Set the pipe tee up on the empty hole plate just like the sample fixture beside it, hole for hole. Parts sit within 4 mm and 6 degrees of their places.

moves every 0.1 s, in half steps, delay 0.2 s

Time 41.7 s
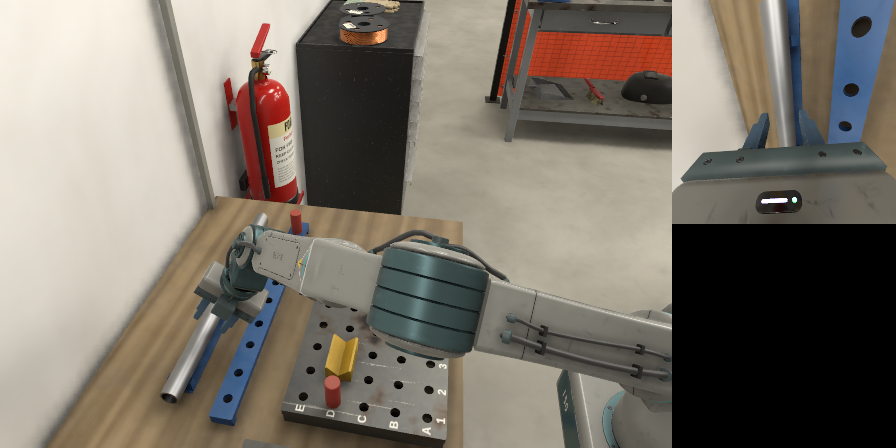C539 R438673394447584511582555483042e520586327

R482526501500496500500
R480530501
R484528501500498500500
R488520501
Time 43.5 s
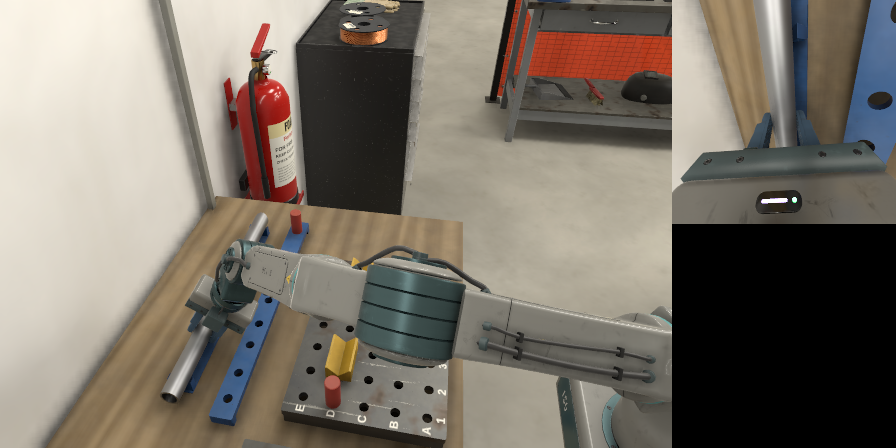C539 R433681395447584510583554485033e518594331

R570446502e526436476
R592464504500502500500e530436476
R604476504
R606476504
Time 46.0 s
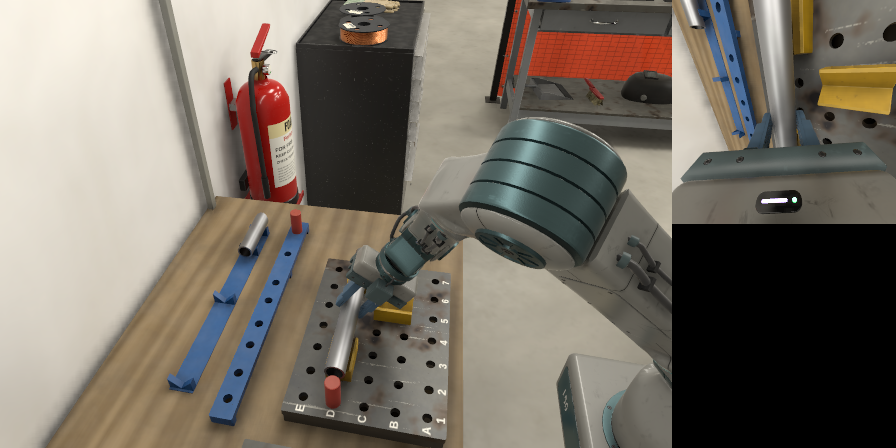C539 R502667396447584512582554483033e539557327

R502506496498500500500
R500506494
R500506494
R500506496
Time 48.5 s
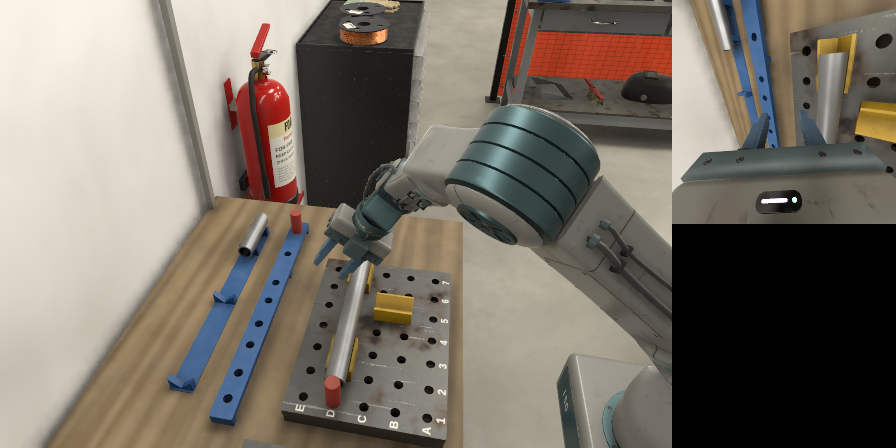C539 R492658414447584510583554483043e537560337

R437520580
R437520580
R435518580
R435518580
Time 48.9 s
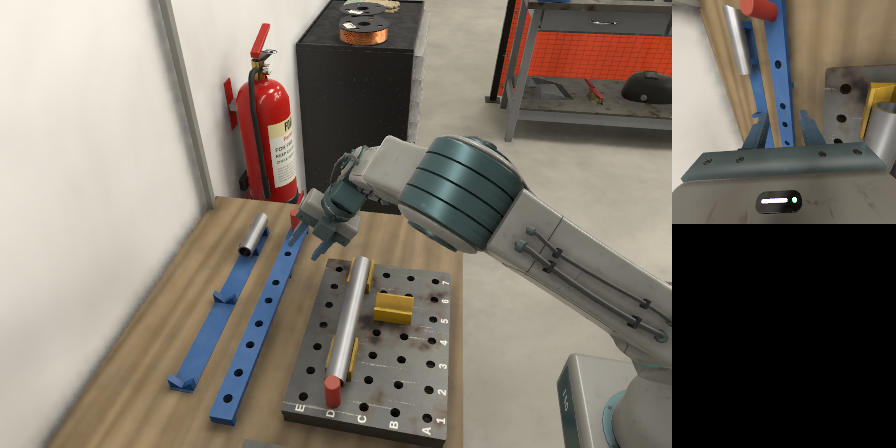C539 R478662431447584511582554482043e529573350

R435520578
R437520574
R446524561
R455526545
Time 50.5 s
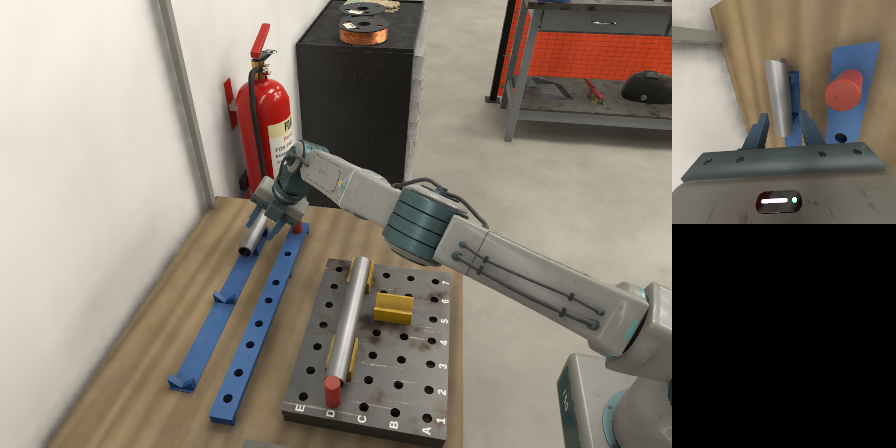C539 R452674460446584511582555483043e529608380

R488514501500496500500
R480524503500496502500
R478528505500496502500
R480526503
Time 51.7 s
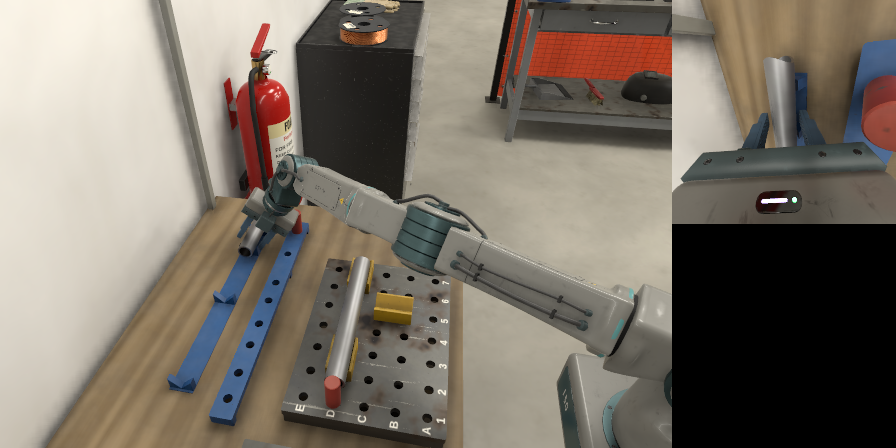C539 R446681461445583509582556485043e534621388

R500500500500500500467
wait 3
R500486500
R502470498500498500500
R510442493502494500500
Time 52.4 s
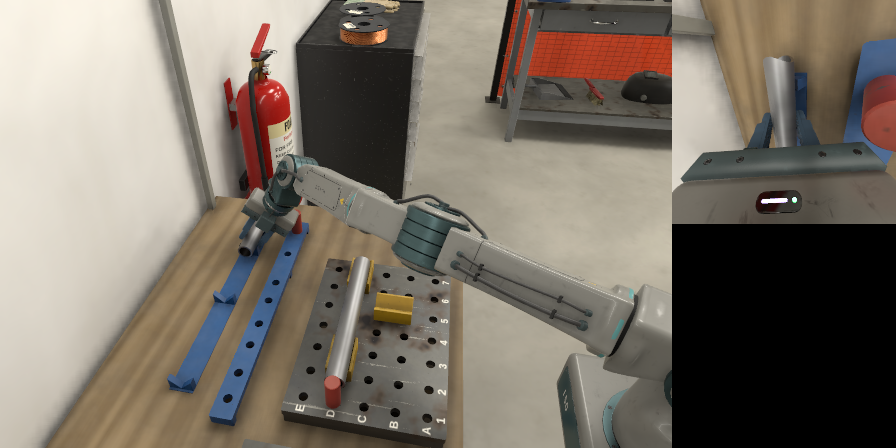C539 R446681461445583509582555485033e534621388

R523422481502488500500
R544422467500478500500
R563436454500468500500
R573456446500462500500
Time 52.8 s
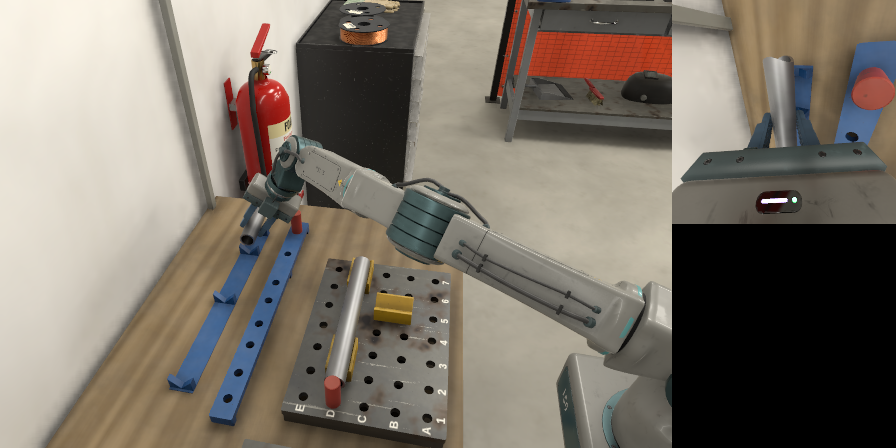C539 R449669458445583506583556491033e531610384

R576470444500462500500
R577480445500462500500
R577484447498462500500
R577486447498462500500e509460481
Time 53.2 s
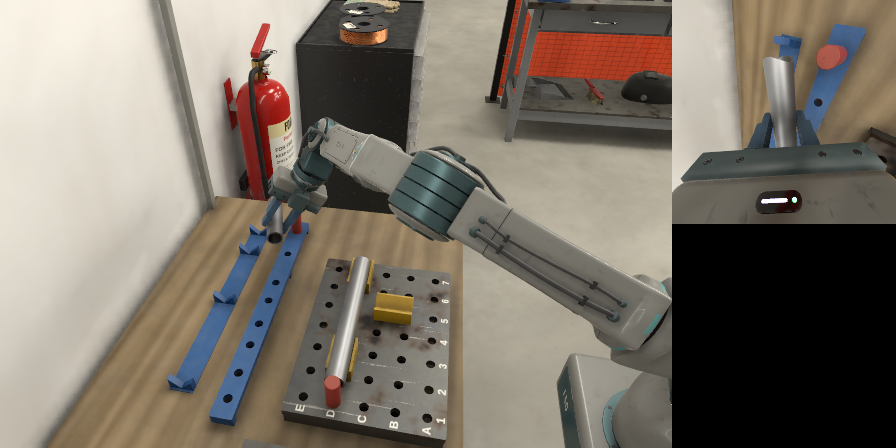C539 R465661447445583492582556513033e531591375

R579488447500460500500e509462481
R577488445500460500500
R579486447500462498500
R579486447500462498500
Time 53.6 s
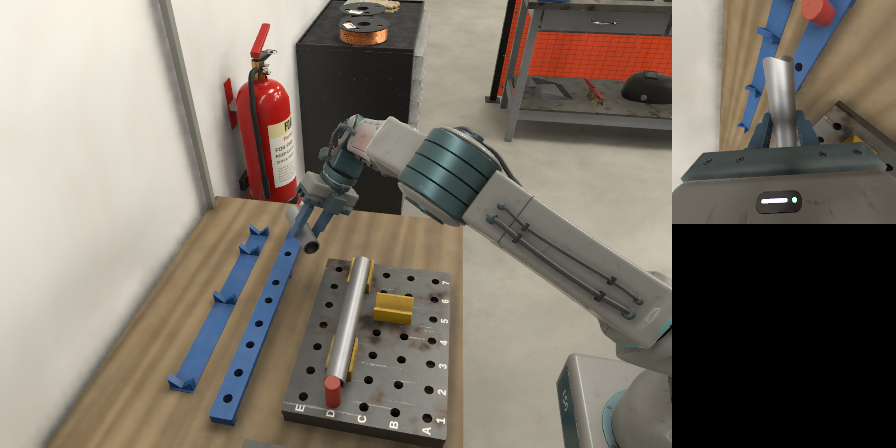C539 R482659435449583477575556536033e533581370

R579486447500462500500
R581488449498462500500
R581488449498462500500
R579488449500462500500
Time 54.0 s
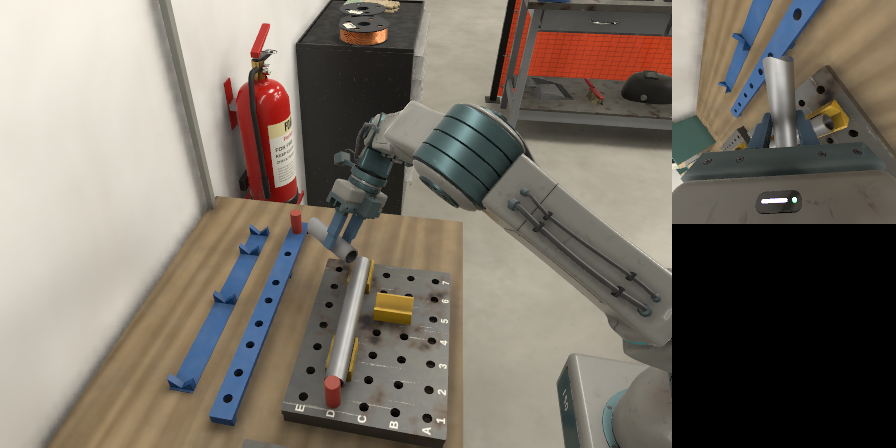C539 R498656423458583464563555555033e536572366

R579488449500462500500
R581488449500460500500e513474483
R581492451500460500500
R581502451500462500500
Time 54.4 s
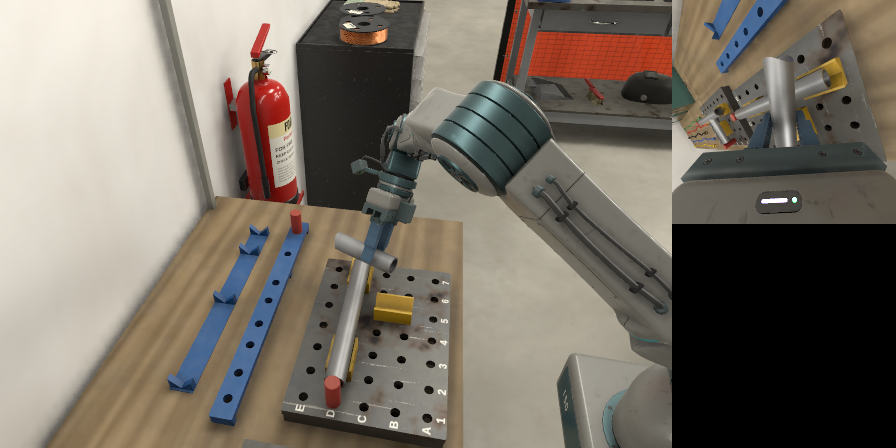C539 R515654412470583454545555570033e540565363

R579514453498464498500
R564532462498470498500
R548546471500476500500
R529546484500484500500
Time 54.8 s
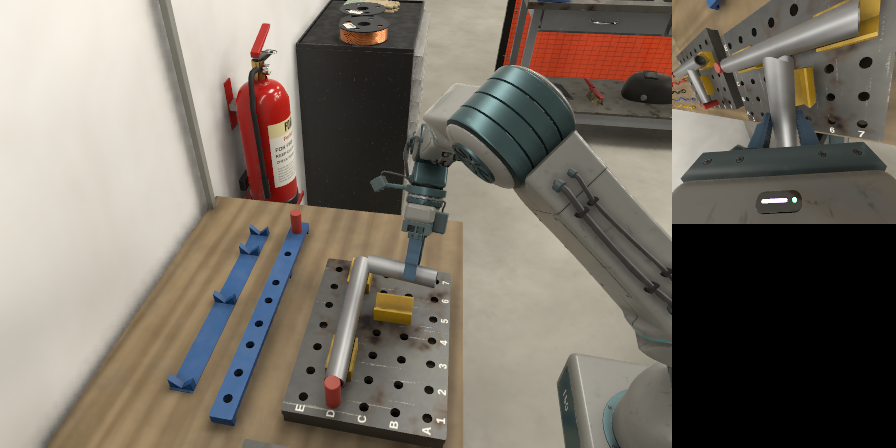C539 R532656402484583447525555580033e543560359

R512534495e484522507
R504524498
R500514498
R500506500
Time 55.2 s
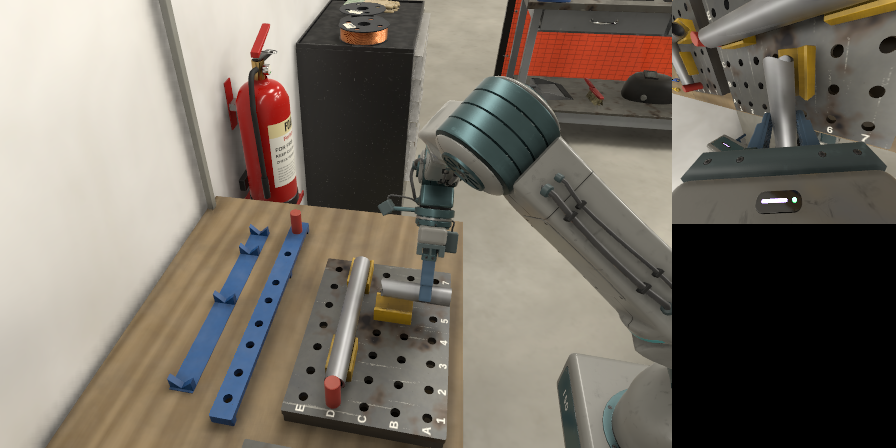C539 R537665399489583446517555582033e541563361

hold
R500500500
hold
hold
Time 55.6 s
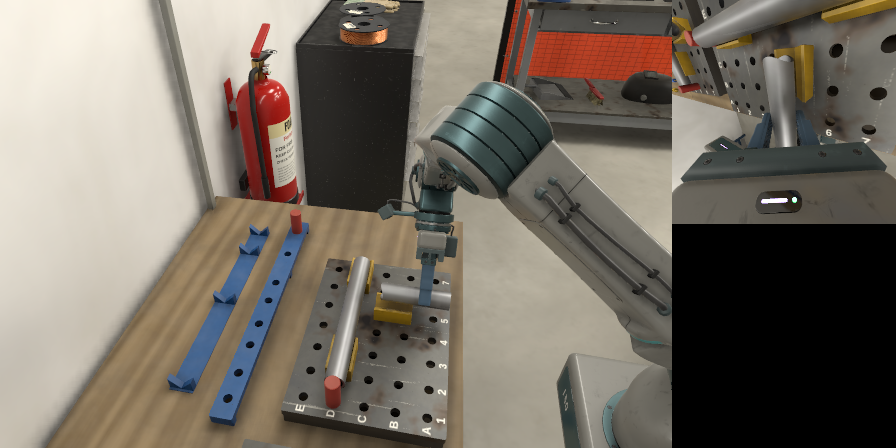C539 R537667398489583446517555582033e539564361

R498500502500498500500
R496504502
R496506502498498500500
R496508502498498500500
R494508504
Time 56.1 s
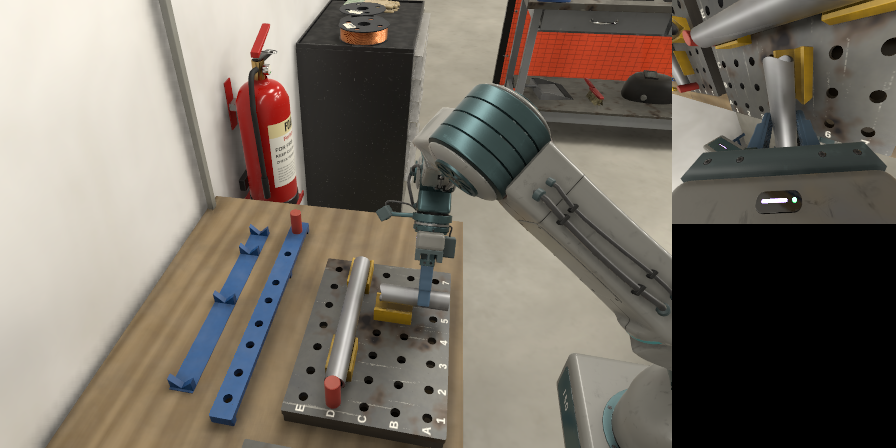C539 R536668399490583446517555582033e539565361

R494508504500498500500
R496508502
R498508500
R498508500
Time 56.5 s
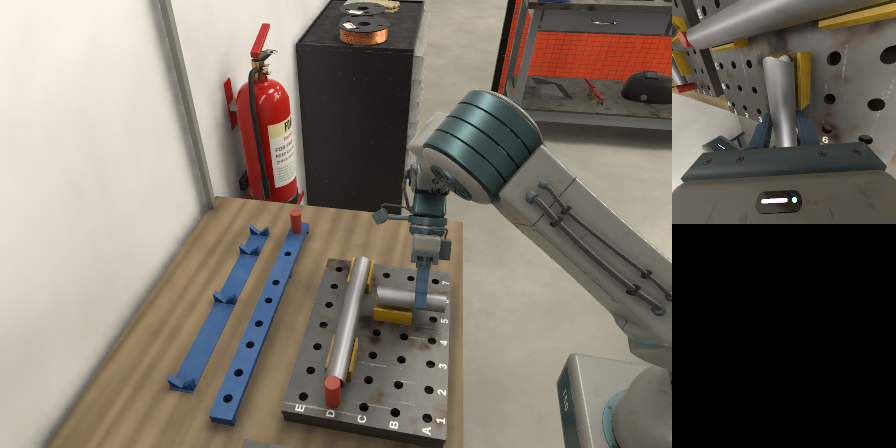C539 R535670399491583445515556582033e538567362

R500506500
R500502500
hold
hold
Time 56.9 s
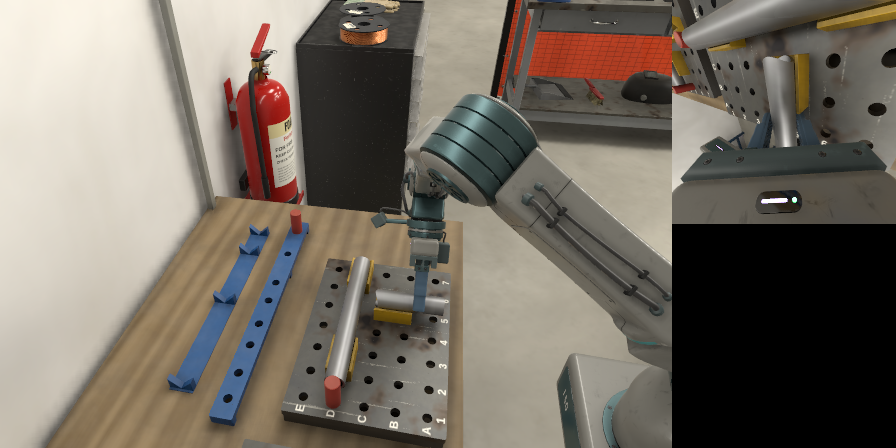C539 R535671399491583445515556582033e537568363

R500500500500500500510
R500500500500498500500
hold
hold
hold
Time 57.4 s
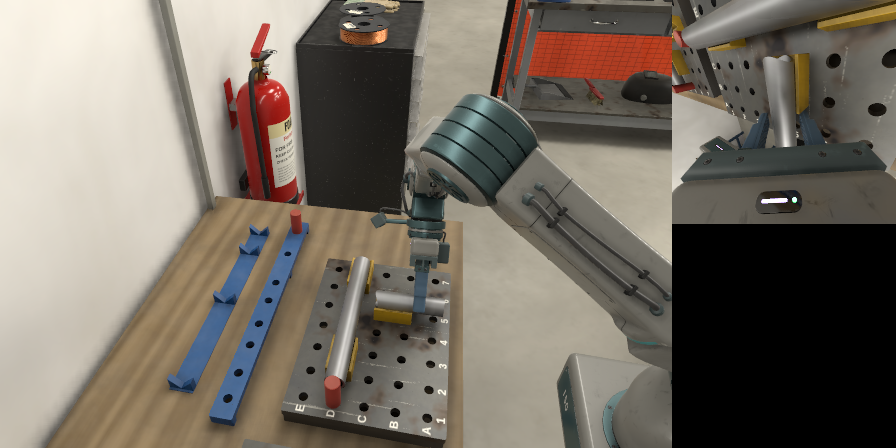C539 R535671399491583445515556582043e537568363

R502488506
R501476516
R492462536504506504500
R479454555508512508500
R460462564513518511500
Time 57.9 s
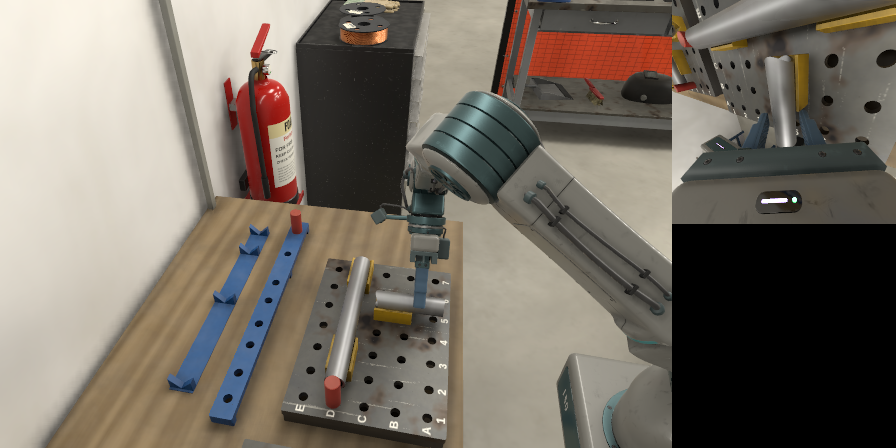C539 R535669401491583445515556582043e538567363

R444480565519522513500
R436492562523526515500e498500498
R434496562523528515500e494502494
R434498560525526514500e494502492
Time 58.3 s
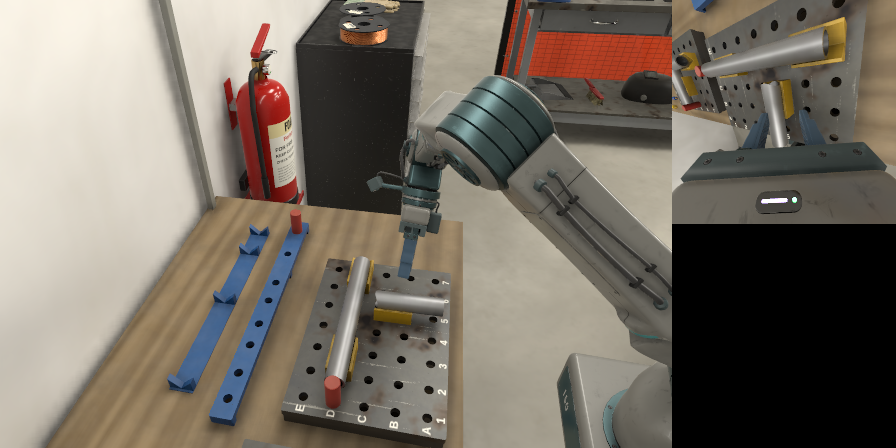C539 R527661413479587455521549585043e541565365

R436498560525526514500e495502490
R438496560525528512500
R438496562527528510500
R438498560527526510500
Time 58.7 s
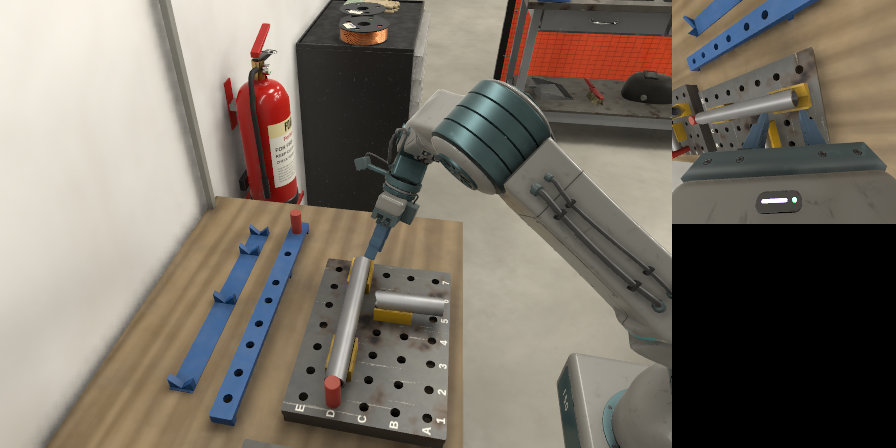C539 R513660427463590476533537587043e540565364

R438498560528526508500
R440496562528528506500
R440496562528528504500
R442496563530526504500
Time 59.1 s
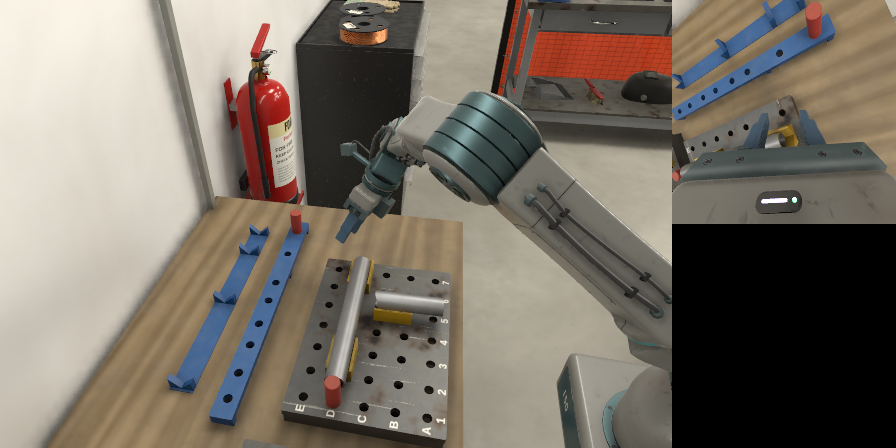C539 R500659440454589502548523584043e537568362

R442498561530526502500
R448504557526524502500e465550486
R453512549520520501500
R466520538514512499500
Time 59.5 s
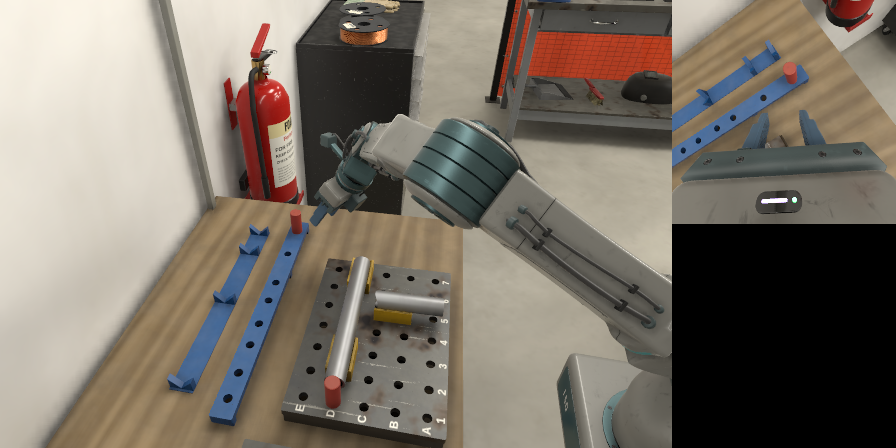C539 R488658453455585528564508576043e532574358

R476520525508506498500
R487516515504504500500
R491512509
hold
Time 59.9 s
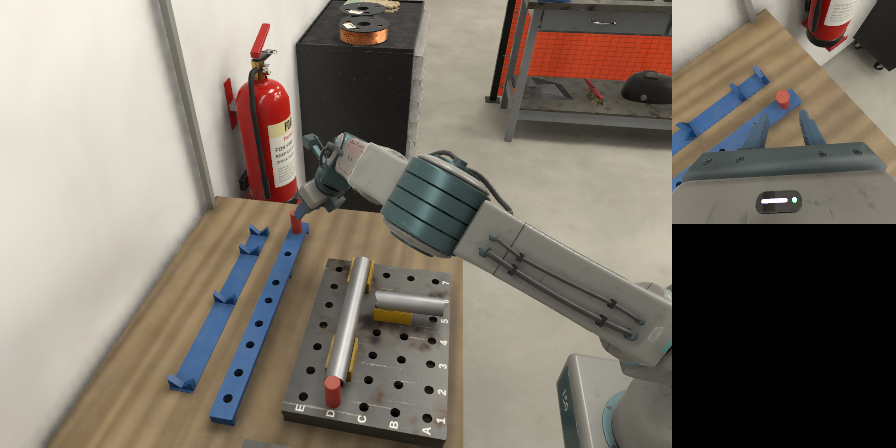C539 R480661462459581541571500570043e526584358

hold
R500500500
hold
hold
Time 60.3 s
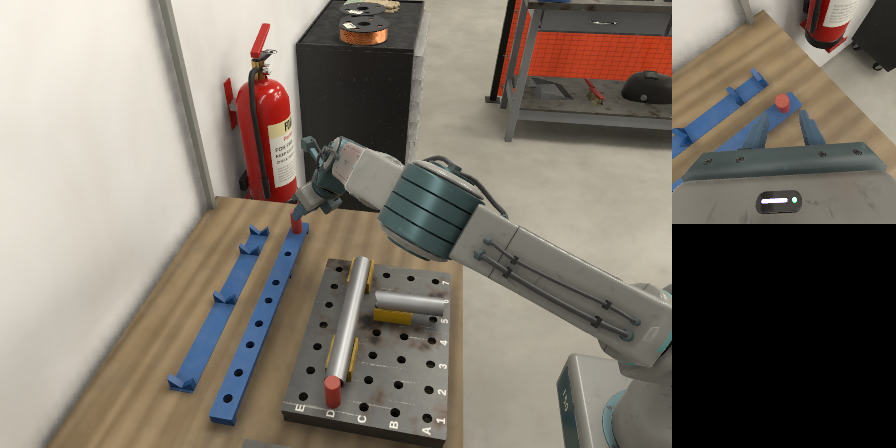C539 R479663463459581542572500570043e526585359

hold
R496508504
R489518509
R483528515
R479534517500498500500
R483530515
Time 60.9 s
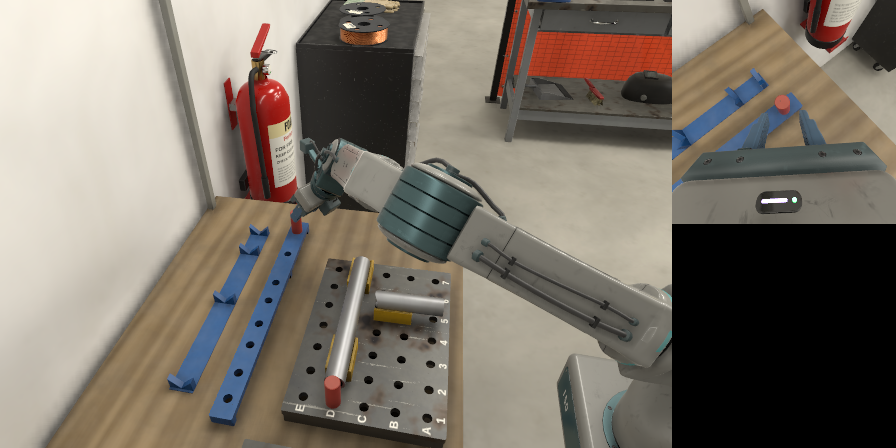C539 R478665464459581542572500570043e526587361

R489524513
R494514508
R496510504
hold
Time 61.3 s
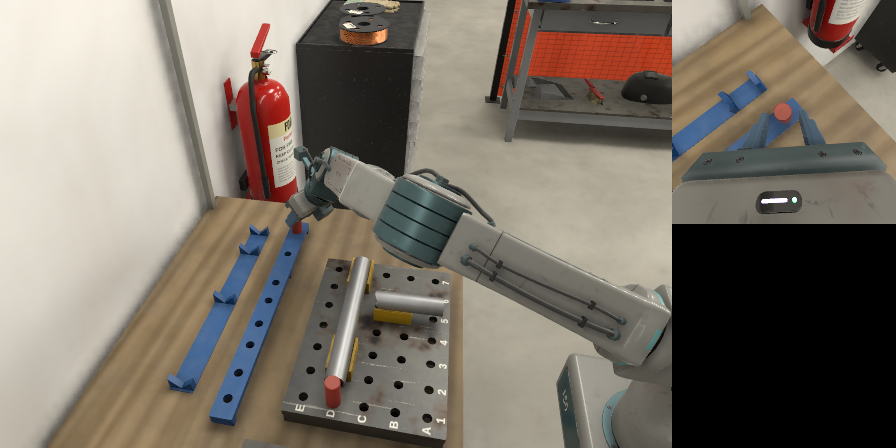C539 R474671467459581542571500570043e525594365

R498500502
R500500502502500500460
R500500500502500500460
R500500498500500500460
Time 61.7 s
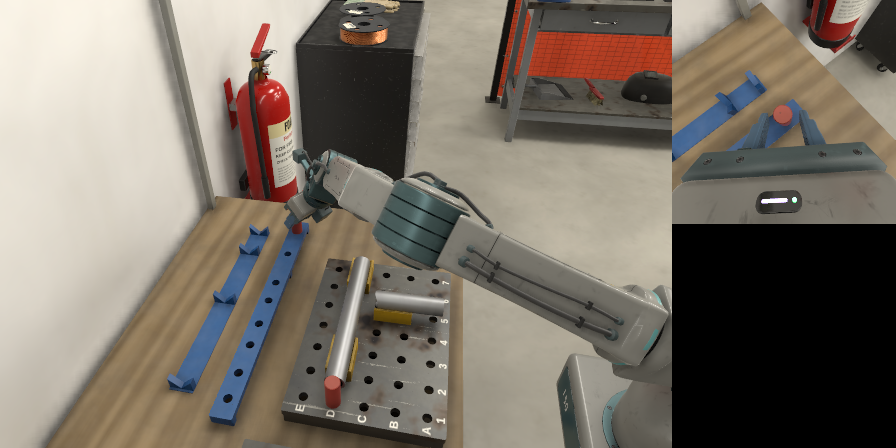C539 R473672468459581542571500570043e525595366

R500498500500500500490
R500498500500500500490
R500498500500500500490
hold
hold
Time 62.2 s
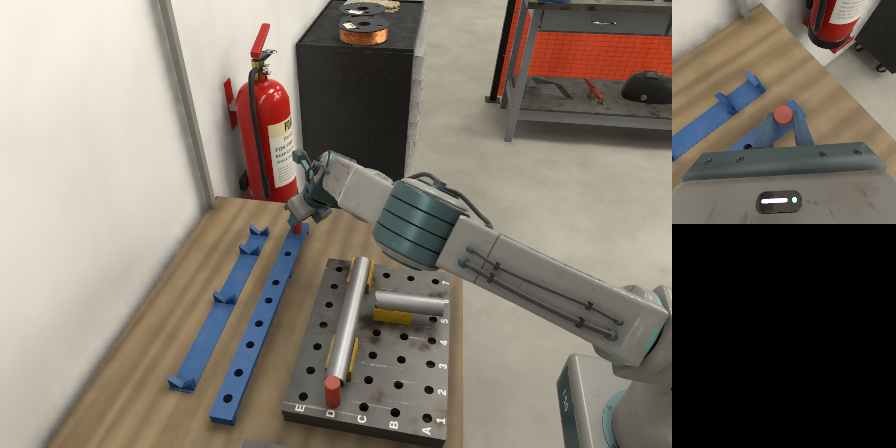C539 R473672468459581542571500570024e525595365

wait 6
R500486500
R502472498
R506452494
R511440489
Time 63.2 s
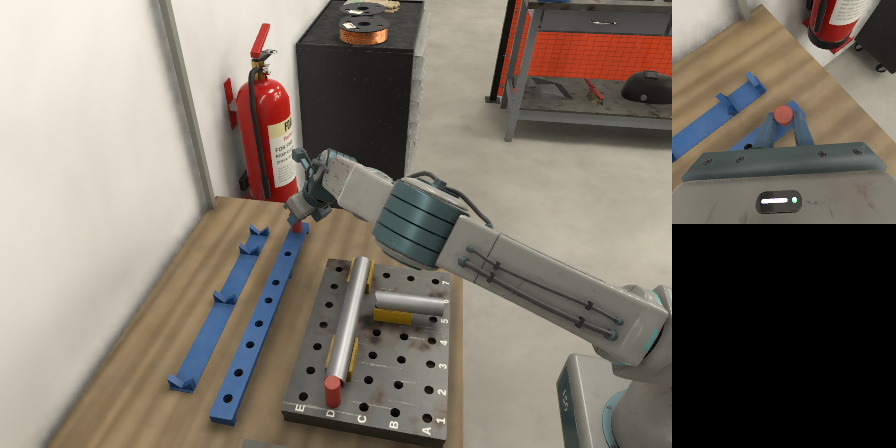C539 R473671468459581542571500570024e525595365

R519446479
R524460471
R524476473
R519484479
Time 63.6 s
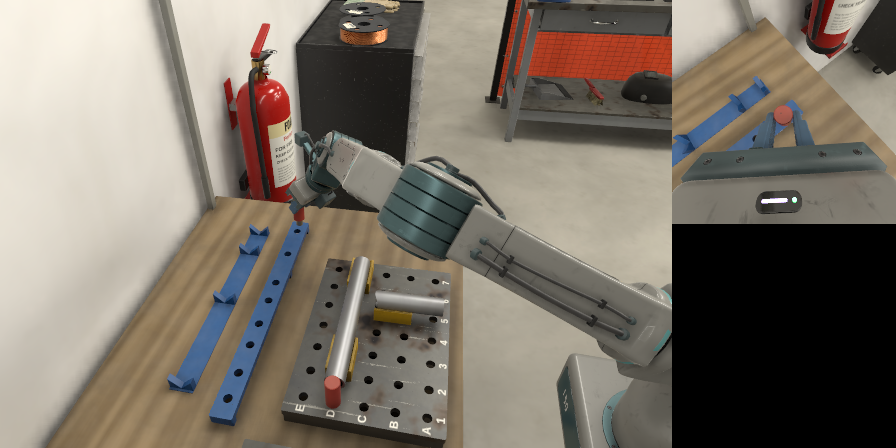C539 R476660465459581542571500570024e526587361

R513492487
R506494492
R504496496
R502496498
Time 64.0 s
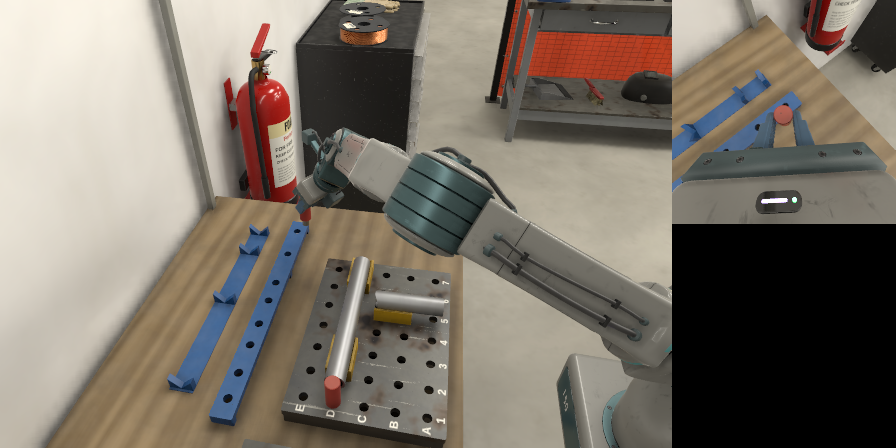C539 R480657461459581542571500570024e527581357

hold
hold
hold
R502498500 B496500500
B483500500
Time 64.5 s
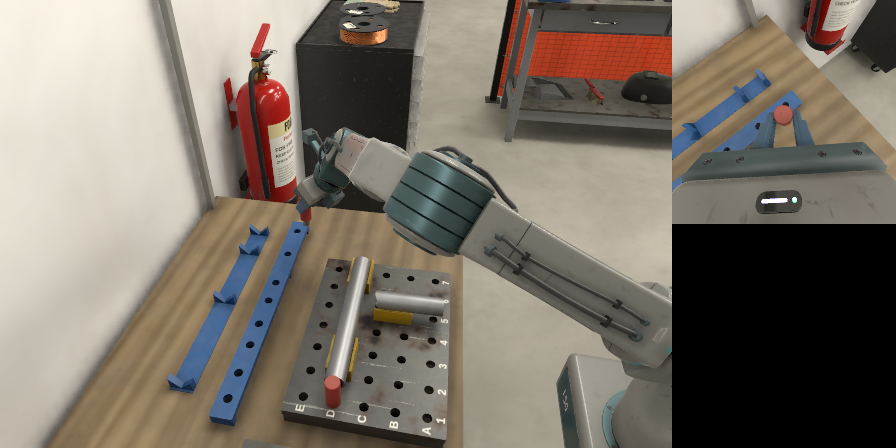C539 R480657460459581542571500570024e527580356

B467500499
B456500499
B455500499
B462500499
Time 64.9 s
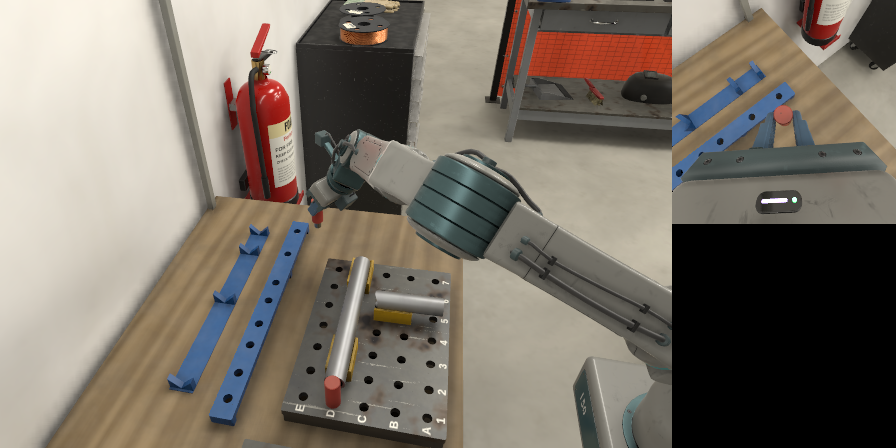C539 R489657458459581542571500570024e534580355

B476500500
hold
hold
hold
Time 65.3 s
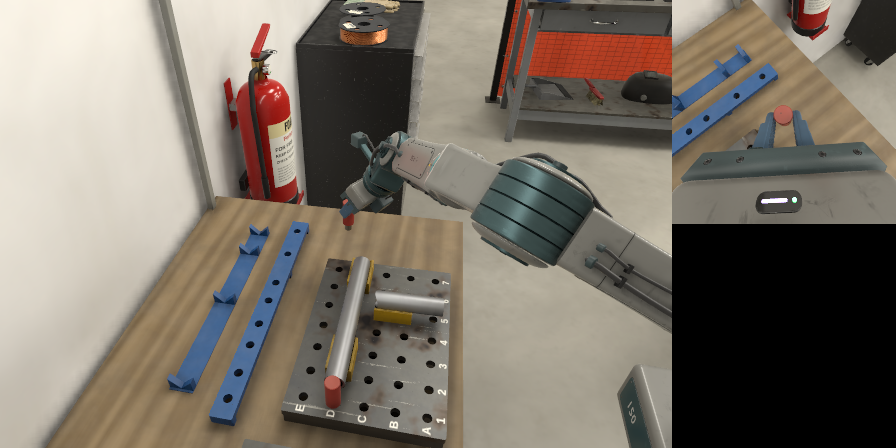C539 R504656455459581542572500570024e550580351

hold
hold
hold
R509492491
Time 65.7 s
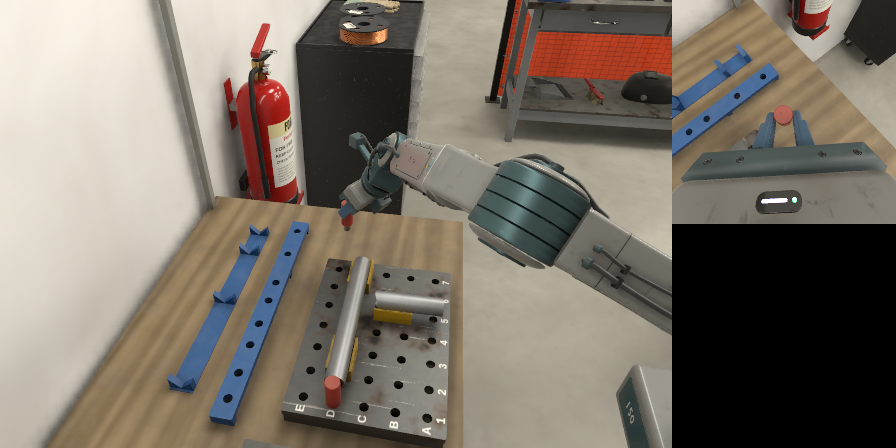C539 R503657455459581542571500570024e550580351

R519484479500498500500
R532470462500494500500
R545460447500490500500
R556450433500484500500
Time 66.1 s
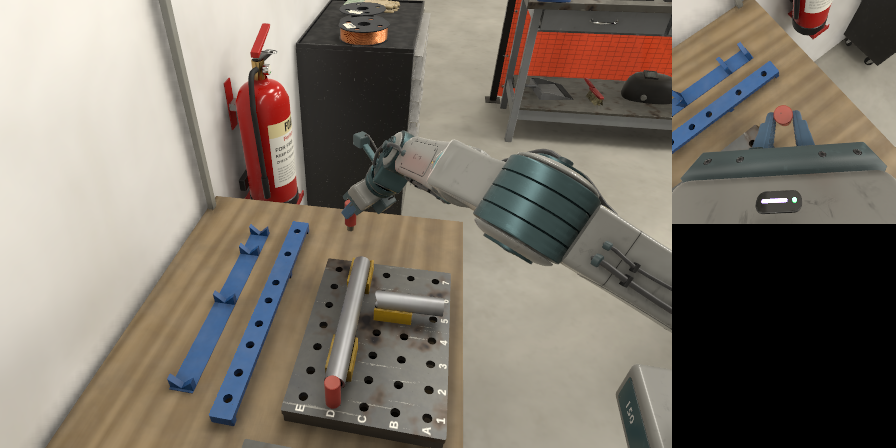C539 R505655452459581542571500571024e550578349

R560446428500478500500
R561446426500474500500
R561446426498472500500
R563444426498472500500e572428464
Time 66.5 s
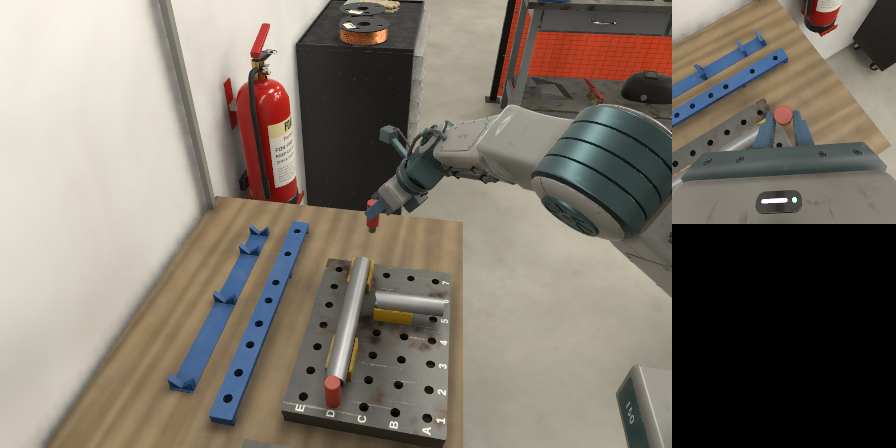C539 R517645438453580537561499579024e559561341

R563444426498470500500
R561446424500470500500
R563448424500470500500
R567456420500468500500
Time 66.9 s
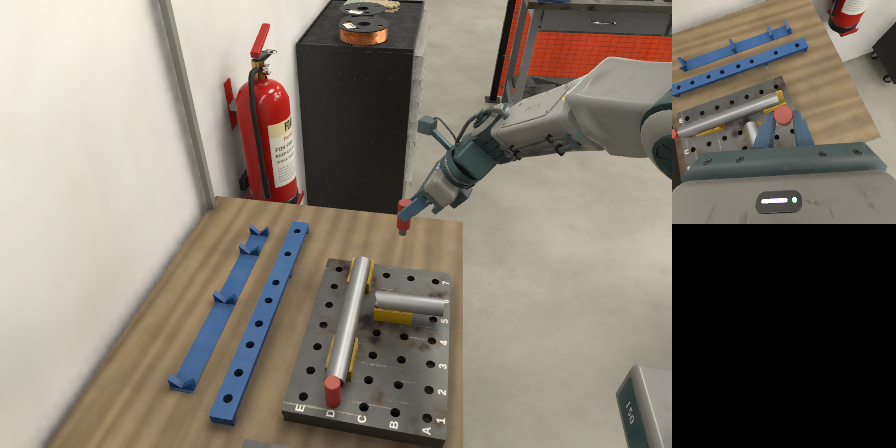C539 R531633422447581526543500590024e575545333

R567468420498468500500
R563492424498470500500
R554520433500472500500e574478504
R537556452500480500500
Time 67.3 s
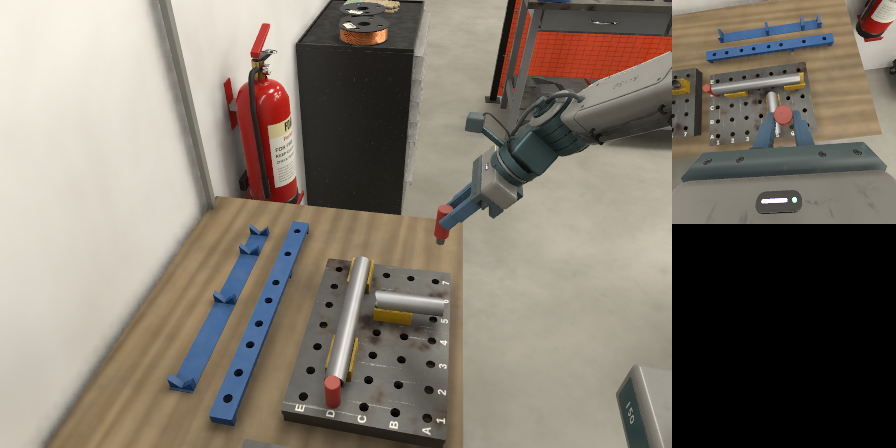C539 R545626405442580513522500598024e600532328

R520586471498488498500
R507602488
R500604498500498500500e384552535
R500598500
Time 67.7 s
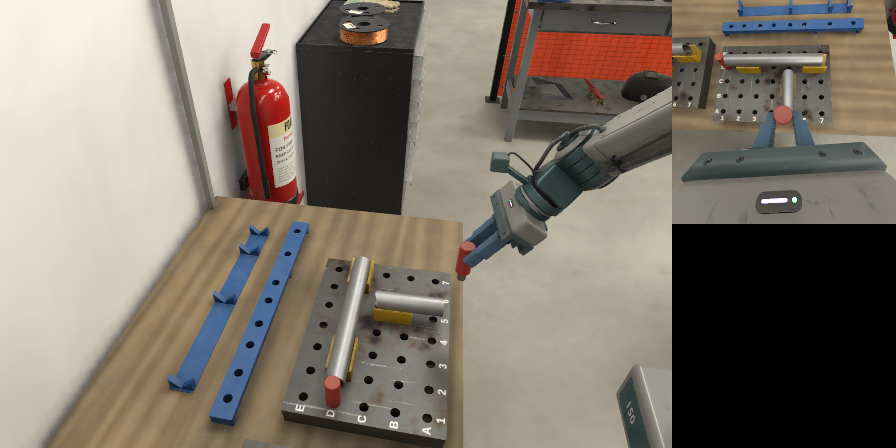C539 R551640396442581505509500600024e602531330

R498586502
R492562502
R484536503
R478514505
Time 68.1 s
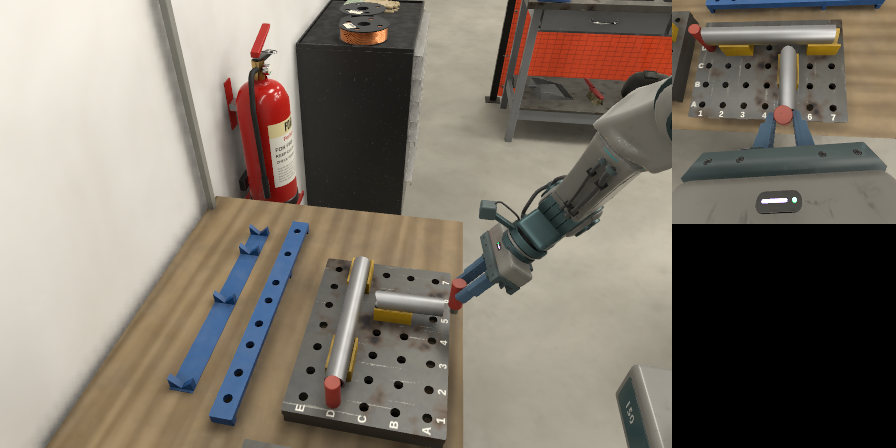C539 R551660396441581505509500600024e580543338

R476504505
R478500505
R484498503
R492498502
